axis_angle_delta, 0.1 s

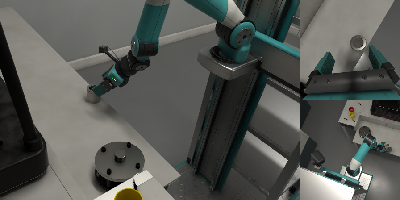R 626 -337 106, 44 -53 -73, -78 -63 -2, 94. Camera 1125 462 767, -55 -58 -61, -78 62 11

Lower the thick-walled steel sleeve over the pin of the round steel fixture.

position: -0.9 -2.4 -1.7; rotation: -0.14 0.23 -0.96 2.6
